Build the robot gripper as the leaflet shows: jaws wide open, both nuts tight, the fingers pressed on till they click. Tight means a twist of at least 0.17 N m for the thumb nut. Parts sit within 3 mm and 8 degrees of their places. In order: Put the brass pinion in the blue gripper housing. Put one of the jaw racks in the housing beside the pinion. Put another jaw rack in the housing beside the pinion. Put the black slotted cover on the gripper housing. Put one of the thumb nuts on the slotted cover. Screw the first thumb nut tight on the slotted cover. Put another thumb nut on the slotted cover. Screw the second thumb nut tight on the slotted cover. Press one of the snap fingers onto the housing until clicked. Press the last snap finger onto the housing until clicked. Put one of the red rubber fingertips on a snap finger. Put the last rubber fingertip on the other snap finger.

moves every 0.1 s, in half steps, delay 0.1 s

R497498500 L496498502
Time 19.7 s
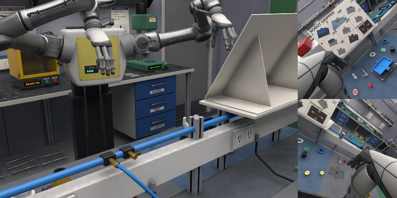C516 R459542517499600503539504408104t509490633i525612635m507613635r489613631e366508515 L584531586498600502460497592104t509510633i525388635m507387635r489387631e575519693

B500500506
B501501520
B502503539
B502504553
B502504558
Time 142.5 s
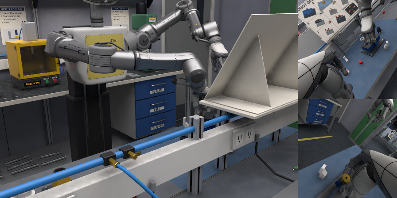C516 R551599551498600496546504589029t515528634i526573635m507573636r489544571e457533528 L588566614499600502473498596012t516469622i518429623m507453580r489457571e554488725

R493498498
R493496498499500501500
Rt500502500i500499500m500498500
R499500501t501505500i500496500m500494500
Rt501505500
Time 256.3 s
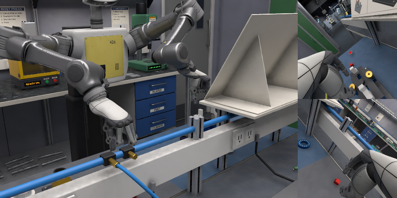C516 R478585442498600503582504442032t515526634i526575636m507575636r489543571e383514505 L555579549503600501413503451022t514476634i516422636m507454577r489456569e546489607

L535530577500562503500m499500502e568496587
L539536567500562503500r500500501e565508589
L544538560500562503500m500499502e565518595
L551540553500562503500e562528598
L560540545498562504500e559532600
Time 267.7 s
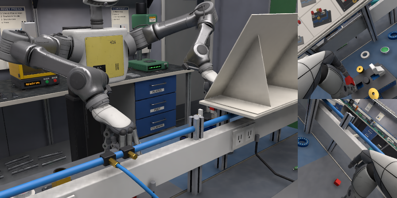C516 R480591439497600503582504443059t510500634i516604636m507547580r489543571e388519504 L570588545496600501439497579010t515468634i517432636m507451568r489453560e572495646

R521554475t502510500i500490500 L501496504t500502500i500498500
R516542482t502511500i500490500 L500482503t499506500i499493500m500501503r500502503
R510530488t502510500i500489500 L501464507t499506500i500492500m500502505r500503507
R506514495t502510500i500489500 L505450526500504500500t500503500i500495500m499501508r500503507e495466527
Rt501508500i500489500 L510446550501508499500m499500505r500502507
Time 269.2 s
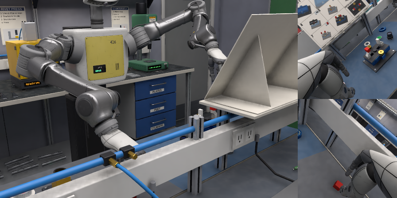C516 R486605432497600503582504442016t515528634i517573635m507547580r489543572e400530504 L582569590498600501460498592018t515474634i517424635m507453580r489457571e568491703

L527488592503514500500e465532586
Ri500501500 L522488577503512500500
L516490562503510500500
L509492546
L505494526500504500500
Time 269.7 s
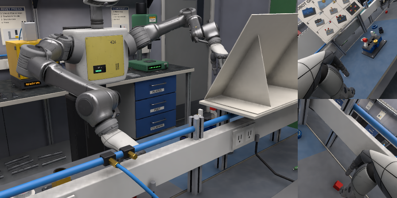C516 R486605433497600502582504442019t515526634i517575636m507547580r489543572e400530504 L588567611498600502471498596018t515474634i517425635m507453580r489457571e559500726

hold
L499498501
hold
hold
hold
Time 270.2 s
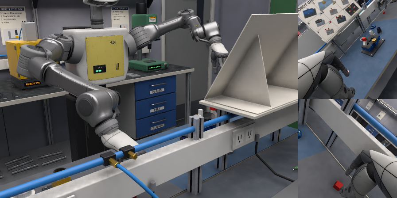C516 R486605432497600502582504442019t515526634i517576636m507547580r489543572e400530504 L588566614498600502473498596018t515474634i517425635m507453580r489457571e557501729

R496498501
R494498500 L496496501
hold
hold
hold
R497510506500508500500e504498502
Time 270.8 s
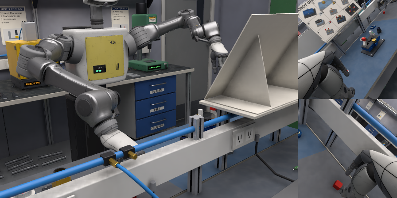C516 R486605432497600502582504442019t515526634i517576636m507547580r489543572e400530504 L588566614498600502473498596018t515474634i517425635m507453580r489457571e557501729

R495524507500514500500e506502500
R494536505500514500500e507512502 Le505492493
R497536503500508500500
R497534503
R497526503
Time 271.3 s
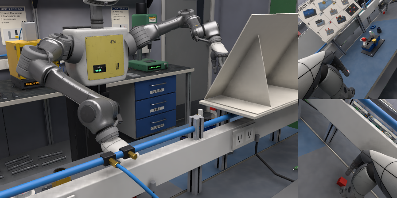C516 R485612433497600503577504436019t515526634i517576636m507547580r489543572e400531504 L588566614498600502473498596018t515474634i517425635m507453580r489457571e557501729

R497510503
R497502503 L497498503
hold
hold
R500500503t500501500i499498500
Rt501504500i500495500
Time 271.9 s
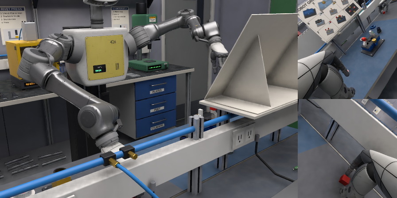C516 R485615433497600503576504436019t515526634i517576636m507547580r489543572e401534504 L588566614498600502473498596018t515474634i517425635m507453580r489457571e557501729

R500500503i500495500
Rt500504500i500494500
Rt500503501i500494500
Rt500503501i500494500
Rt501504500i501494500
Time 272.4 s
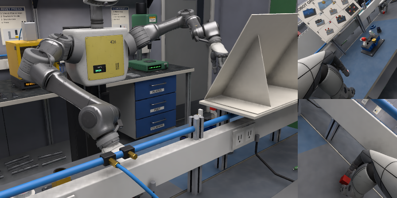C516 R485615433497600503576504436011t515530634i516569636m507547580r489543572e401534504 L588566614498600502473498596018t515474634i517425635m507453580r489457571e557501729

Rt501506500i501494500
Rt501506500i501494500
Rt501506498i501493498
R499496501t502519493i503480492m500500498r500500497
R499492501t504532486i506469484m500500496
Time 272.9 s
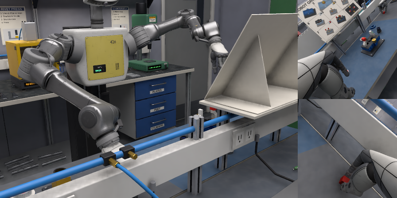C516 R485615433497600503576504436005t516534635i517563637m507547580r489543572e401534504 L588566614498600502473498596018t515474634i517425635m507453580r489457571e557501729

R499486501t504536483i507466481r500500497
R497480503t504537483i507466481m500500497r500500497
R497474503t504536483m500500497r500500497
R497468503t504536484m500500497r500500497
R499464501t504535484m500500497r500500497
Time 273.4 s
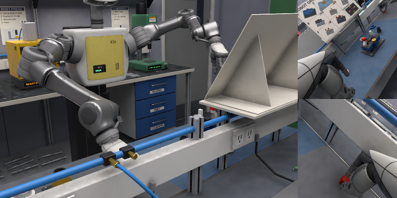C516 R485612433497600503576504436002t516536634i517561635m507547575r489543567e400532504 L588566614498600502473498596018t515474634i517425635m507453580r489457571e557501729

R499466501t504535484i507465481m500500497r500501497
R497472503t504536483m500500497r500501497
R497478503t504536483m500500497r500501497
R499484501t504536483m500500497
Rt504535484m500501497r500501498
